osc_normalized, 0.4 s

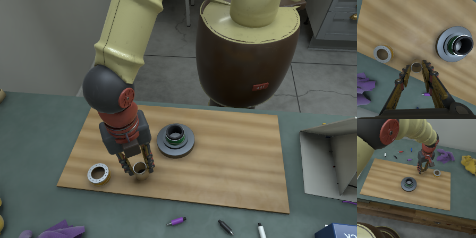R 477 -469 64, 0 0 -100, -18 98 0, 34. Camera 783 -405 633, -60 9 -80, 21 98 -5

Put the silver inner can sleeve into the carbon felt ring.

[-0.003, 0.003, 0.061, 0.000, 0.000, 0.000, 0.60]
